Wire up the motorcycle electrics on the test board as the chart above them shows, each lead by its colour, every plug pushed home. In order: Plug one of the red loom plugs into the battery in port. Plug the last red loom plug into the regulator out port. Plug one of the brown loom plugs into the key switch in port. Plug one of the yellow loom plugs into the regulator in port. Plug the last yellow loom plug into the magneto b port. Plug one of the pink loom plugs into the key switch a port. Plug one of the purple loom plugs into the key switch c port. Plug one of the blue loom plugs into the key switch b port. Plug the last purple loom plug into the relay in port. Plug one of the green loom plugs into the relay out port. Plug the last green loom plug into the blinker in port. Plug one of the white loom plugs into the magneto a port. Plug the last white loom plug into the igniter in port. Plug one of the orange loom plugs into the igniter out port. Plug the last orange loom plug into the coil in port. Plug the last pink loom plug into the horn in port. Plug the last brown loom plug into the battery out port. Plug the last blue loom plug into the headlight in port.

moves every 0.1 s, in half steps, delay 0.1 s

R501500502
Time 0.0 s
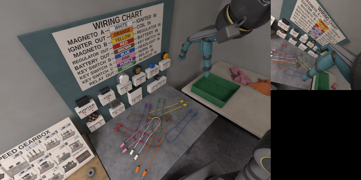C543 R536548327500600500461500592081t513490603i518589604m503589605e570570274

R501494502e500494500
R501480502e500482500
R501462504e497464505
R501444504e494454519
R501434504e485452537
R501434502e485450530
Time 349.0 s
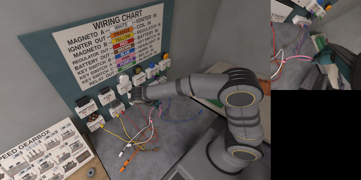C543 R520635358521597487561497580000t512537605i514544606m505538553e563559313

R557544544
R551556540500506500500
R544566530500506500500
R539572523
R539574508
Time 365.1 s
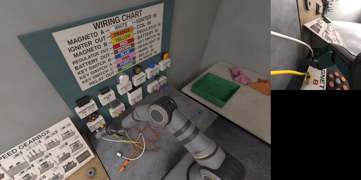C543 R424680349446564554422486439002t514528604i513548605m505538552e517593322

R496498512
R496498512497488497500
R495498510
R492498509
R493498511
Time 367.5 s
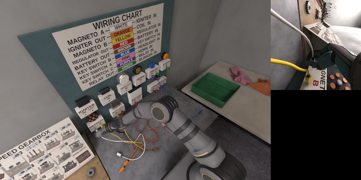C543 R423680350442566548428486432002t514528604i514548605m505538552e519595325

R496498506t501517493
R496498508
R495500510
R495500510t501519493i503483493
R494500508t501520492i503481492
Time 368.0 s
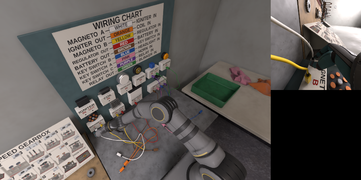C543 R422680351442566548428486432002t514528604i514548605m505538552e519596326

Rt502521492i504481491
hold
Rt501519493i502482492
hold
hold
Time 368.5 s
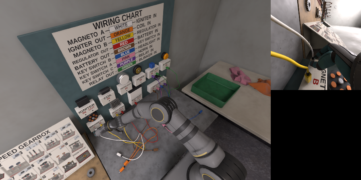C543 R422680351442566548428486432002t514528604i513548605m505538552e518597326

hold
Rt501518493i500483492
hold
R503498497
R510498491t502518493
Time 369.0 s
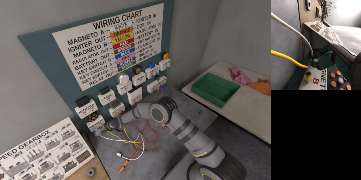C543 R422680352442566548428486432002t514528604i514548605m505538552e519597326

R513498487
R511500488
hold
hold
hold
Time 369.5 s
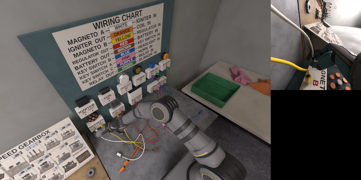C543 R423680350442566548428486432002t513528604i514548605m505538552e519595326

hold
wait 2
R500498500500506500500
R498498501500510500500
R497498503
R497498505
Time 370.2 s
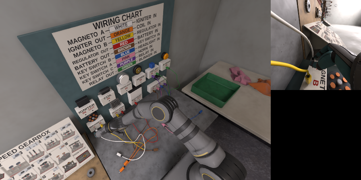C543 R423680350444566550426486435002t513528604i514548605m505538552e519595325

R496498508
R494498508
R494498508
R494498508
hold
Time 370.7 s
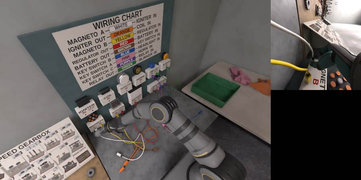C543 R422680351445566550425486435002t513528604i514548605m505538552e519595325

hold
hold
R498500507
R496500512
R492500515t502519493i503482492
R491500518
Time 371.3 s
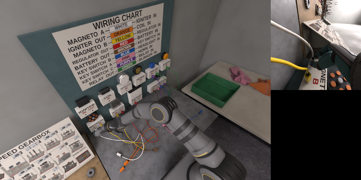C543 R421680352444566550425486435002t514528604i514548605m505538552e518596325

R492500520
R490500520
hold
R492500515
R494500515500502500500
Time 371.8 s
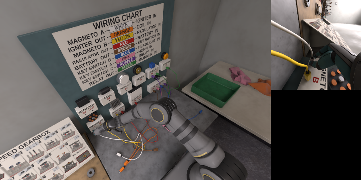C543 R420680353444566550425486435002t516529604i515548605m505538552e518598326

hold
hold
Rt499519492i502481491
hold
Ri502480491
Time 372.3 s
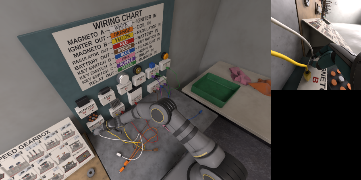C543 R420679353445567550425486435002t516529604i515548605m505538552e518598326

R499500509t499510497i502489496
R501500502t500499500i501500500
R508494491i500501500
R517486482t500498500i500501500
R532472468t500498500i500501500
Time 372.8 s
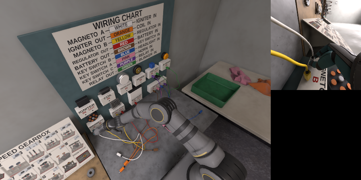C543 R420679353445566550425486436004t516528604i514551606m505538552e518597326

R546456455t500497500i500502500
R560442440t499494500i500506499m500499504
R570428424t498496501i499505500m500498506
R579418413m500499507
R584412403t498499500m500500505
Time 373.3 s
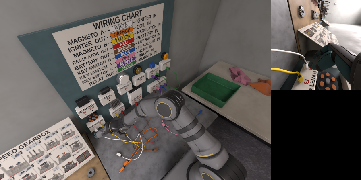C543 R429671344445566550425486436011t515523604i514555605m505537556e524584322

R586412402i499500500m500500502
R581416406m500500502
R572426417t499500500m500500502
R558438432
R542456450
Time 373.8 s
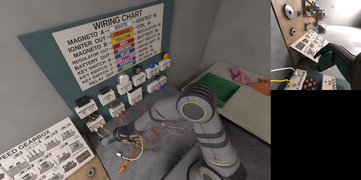C543 R445654325445566551425486436012t513522604i513557606m505536561e536563305

R524474471m500500501
hold
hold
hold
hold
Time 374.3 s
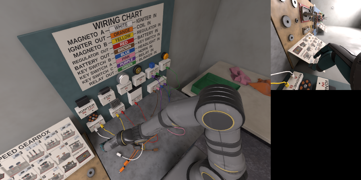C543 R450648318445566550425486436012t513522604i513557606m505536562e542558297

R501500502
R503504501504496499500
R506508500513490494500
R511516501524480490500
R515524499535472484500
R522532501546462479500
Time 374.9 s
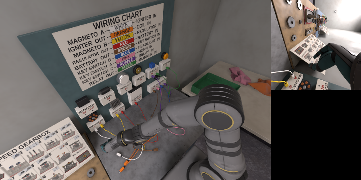C543 R451650318444564552429494430012t513522604i513557606m505536562e542558297

R527538504559452474500
R532542508570440470500
R536546513580430469500
R540548520590420466500e487504500
R543548528597410464500e485504499
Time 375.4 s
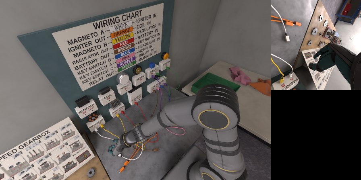C543 R456657319434551555462540417012t513522604i513557606m505536562e541559298

R544546536605398461500
R542542545613388459500
R538536553617378459500
R533528556623370457500
R526520559625362457500
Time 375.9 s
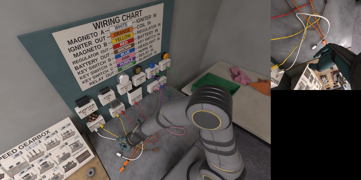C543 R464666326412539529529590468012t513522604i513557606m505536562e538560298

R517514558626354454500
R508506556628350453500
R500500551629346451500
R491494543630344453500e482508497
R483490533630344453500
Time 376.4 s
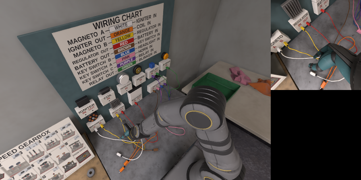C543 R467669336425564483527553580012t513522604i513557606m505536562e535561300

R476488523628344455500
R472486509625348459500
R470488497622350462500
R470488485618356467500
R470490472613360473500e482508497
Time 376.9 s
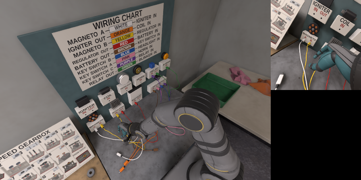C543 R463667339468595498435479573012t513522604i513557606m505536562e532563299

R475492462607366479500e482508496
R480496454598372484500e482508496
R487500447589380489500e487506498
R493502446578390495500e487506498
R498504444569398498500
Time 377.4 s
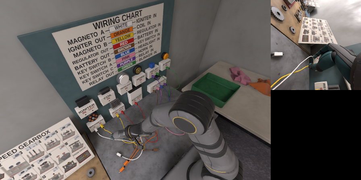C543 R459666332464586537408473473012t513522604i513557606m505536562e529564299

R505506446559410500500
R509506451549420501500
R511506458539434502500
R512504467528446503500
R510504473520458504500
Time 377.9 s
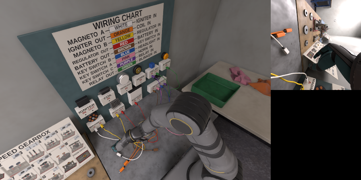C543 R459667322441571539440494420012t513522604i513557606m505536562e527565299

R507502483513472502500
hold
hold
R502500499
hold
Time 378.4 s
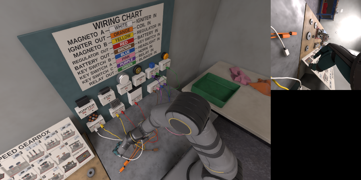C543 R459667319434567534454500411012t513522604i513557606m505536562e527565299

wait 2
R501506502
R501516502
R501540502e468526511
R501562502
R501578502501500502500
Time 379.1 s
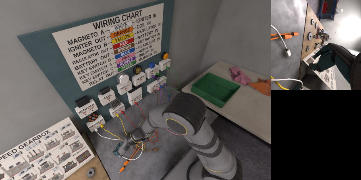C543 R460671319434567534454500411012t513522604i513557606m505536562e525567300

R499580503
R501568502
R500550500
R502530499
hold
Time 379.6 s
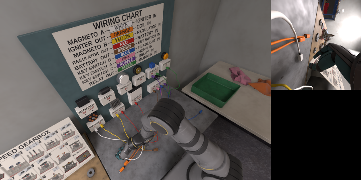C543 R459684319434567534454500411012t513522604i513557606m505536562e516577305

hold
hold
hold
R501518502499502498500t500501500i500499500
R501536504
R501548504497504497500
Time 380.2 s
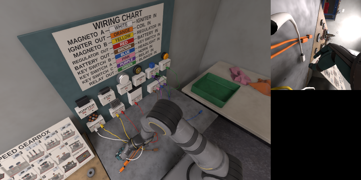C543 R459687319434567535453500412012t513522604i513556606m505536562e515578306

R501546504
R503538501
R503530501
hold
R501510502
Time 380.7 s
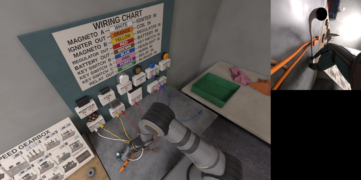C543 R460695319436568535452499412011t513523604i513556606m505536562e511585309

R500502500
hold
hold
Rt500504500i500494500
hold
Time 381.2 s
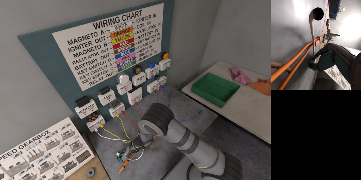C543 R460696319435568535452500412011t512523604i513556606m505536562e510586309

Rt501505500i501494500
Rt501504500i501495499
R501494502t500504500
R501482502t500504499i501492498
R501460502t502514495i503484494m500500498
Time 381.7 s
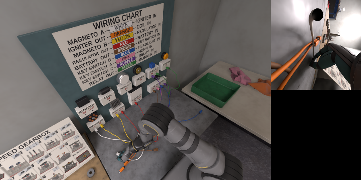C543 R460696319436568535452500412004t513527605i513550606m505536562e510586309

R501438502t502515494i503483493m500500497
R496414506500504500500t501511496i501489496
R487394511499508503500t501509497i501490497m500500497
R472378518497514503500t501510497m500500497
R460370526494520506500i502490496
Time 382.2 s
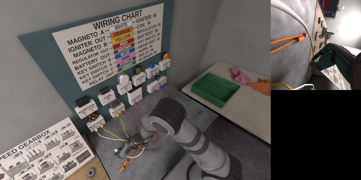C543 R458681320436568536450499413002t513528604i513549606m505537559e516576305

R446368533492526507500
R432372542492530507500t502509497i501491496m500500497
R421378547492532509500i501491497
R412386552492532509500t502511497i501490497
R408394558492532509500t502514495i502486495m500501498
